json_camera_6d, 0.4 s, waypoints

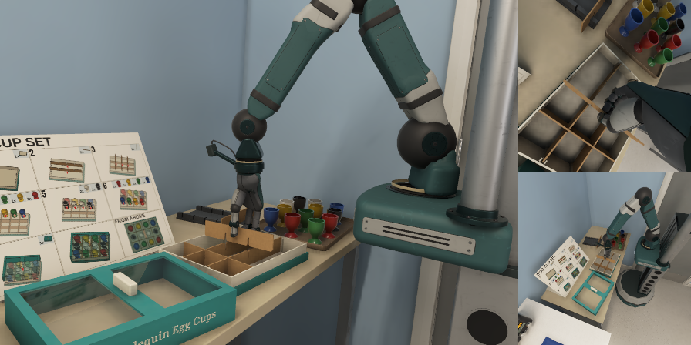R -56 133 900, -39 86 -33, 50 50 71, 0, tips 18 52 119, 22 62 105, 5 65 109. Base. Camera 354, 6 -98 -16
{"arm": {"position": [-0.056, 0.133, 0.900], "rotation": [-0.774, -0.105, 0.624, 0.501, 0.499, 0.707], "gripper": 0.000, "thumb": [0.018, 0.052, 0.119], "index": [0.022, 0.062, 0.105], "middle": [0.005, 0.065, 0.109]}, "base": [0.000, 0.000, 0.000]}

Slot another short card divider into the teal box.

{"arm": {"position": [-0.057, 0.142, 0.903], "rotation": [-0.775, -0.107, 0.623, 0.500, 0.498, 0.708], "gripper": 0.000, "thumb": [0.019, 0.063, 0.114], "index": [0.022, 0.061, 0.105], "middle": [0.005, 0.065, 0.109]}, "base": [0.000, 0.000, 0.000]}
